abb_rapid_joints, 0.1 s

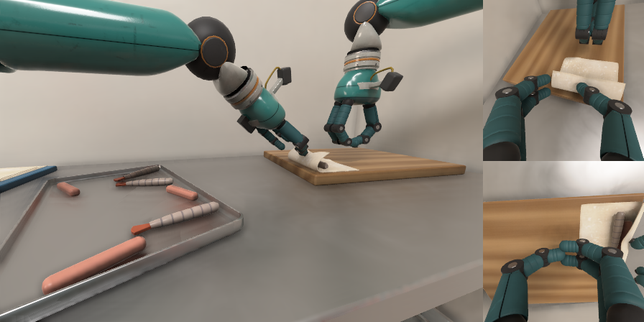R joints 113 94 -83 104 103 -85 -49, 490 -369 904, 0 0 -100, 10 99 0, 0, tips 0 -6 129, 12 3 130, -12 3 130. L joints 108 26 -72 89 64 -41 99, 524 -248 908, 28 -75 -60, -96 -17 -22, 39, tips 0 29 145, 12 -28 146, -12 -28 146. Torso joints 381. Base. Head -18 12. Camera 184 -29 958, 93 -30 -21, -31 -95 0
T_ROB_R: MoveAbsJ [112.6,94.1,-83.3,104.3,102.9,-84.9,-49.4], vmax, fine, tool0;
T_ROB_R: g_MoveTo 0.0;
T_ROB_R: Set_thumb [0.0,-6.5,128.8];
T_ROB_R: Set_index [11.5,2.7,130.1];
T_ROB_R: Set_middle [-11.5,2.9,130.1];
T_ROB_L: MoveAbsJ [108.4,26.0,-71.8,89.2,63.7,-40.9,98.8], vmax, fine, tool0;
T_ROB_L: g_MoveTo 39.2;
T_ROB_L: Set_thumb [0.0,28.7,145.2];
T_ROB_L: Set_index [11.5,-27.5,146.4];
T_ROB_L: Set_middle [-11.5,-27.6,146.2];
Set_torso [380.6];
Set_base [0.0,0.0,0.0];
Set_head [-17.9,12.0];

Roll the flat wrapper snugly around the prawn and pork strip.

T_ROB_R: g_MoveTo 0.1;
T_ROB_R: Set_thumb [0.0,-5.2,127.7];
T_ROB_R: Set_index [11.5,1.4,129.6];
T_ROB_R: Set_middle [-11.5,1.9,129.8];
T_ROB_L: MoveAbsJ [108.5,25.4,-71.9,88.3,63.8,-40.8,98.4], vmax, fine, tool0;
T_ROB_L: g_MoveTo 39.6;
T_ROB_L: Set_thumb [0.0,29.5,145.7];
T_ROB_L: Set_index [11.5,-27.8,146.4];
T_ROB_L: Set_middle [-11.5,-27.7,146.1];
Set_base [0.1,-0.1,0.0];
